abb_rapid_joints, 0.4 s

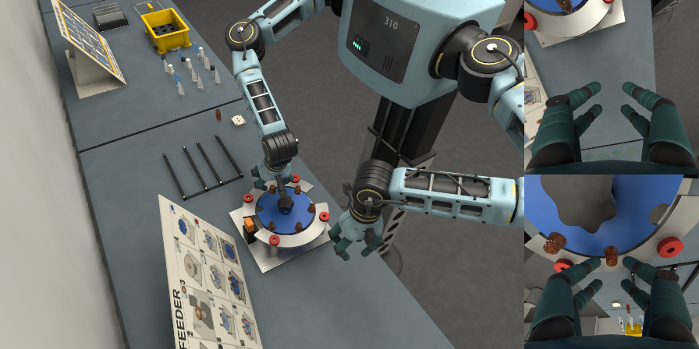R joints 71 7 -104 83 -106 92 -83, 377 -31 957, -9 -33 -94, 96 -27 0, 28, tips 18 -22 131, 19 22 131, -19 21 131, -19 -22 131. L joints 65 77 -86 128 72 -77 35, 352 281 1031, 0 0 -100, -95 31 0, 28, tips 19 22 131, 19 -22 132, -19 -22 131, -19 22 131. Torso joints 876. Base. Camera 718 538 1753, -31 -57 -76, -87 50 -2
T_ROB_R: MoveAbsJ [70.5,6.5,-104.1,83.0,-105.7,92.0,-82.8], vmax, fine, tool0;
T_ROB_R: g_MoveTo 28.0;
T_ROB_R: Set_thumb [18.4,-21.8,130.9];
T_ROB_R: Set_index [18.6,22.4,130.8];
T_ROB_R: Set_middle [-18.6,21.4,130.6];
T_ROB_R: Set_ring [-18.6,-21.6,130.9];
T_ROB_L: MoveAbsJ [64.6,77.4,-86.3,128.3,72.4,-77.2,34.7], vmax, fine, tool0;
T_ROB_L: g_MoveTo 28.1;
T_ROB_L: Set_thumb [18.9,22.1,131.1];
T_ROB_L: Set_index [18.6,-22.2,131.7];
T_ROB_L: Set_middle [-18.6,-21.7,131.5];
T_ROB_L: Set_ring [-18.6,21.7,131.4];
Set_torso [876.4];
Set_base [0.0,0.0,0.0];

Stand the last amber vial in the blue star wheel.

T_ROB_R: MoveAbsJ [72.0,7.4,-103.1,85.4,-104.5,93.6,-82.0], vmax, fine, tool0;
T_ROB_R: Set_thumb [18.3,-21.7,130.9];
T_ROB_R: Set_index [18.6,22.3,130.4];
T_ROB_R: Set_middle [-18.6,21.4,130.5];
T_ROB_R: Set_ring [-18.6,-21.4,130.7];
T_ROB_L: g_MoveTo 28.5;
T_ROB_L: Set_thumb [18.9,21.9,131.1];
T_ROB_L: Set_index [18.6,-23.1,131.6];
T_ROB_L: Set_middle [-18.6,-21.4,131.4];
T_ROB_L: Set_ring [-18.6,21.2,131.4];
Set_base [0.1,0.1,0.0];
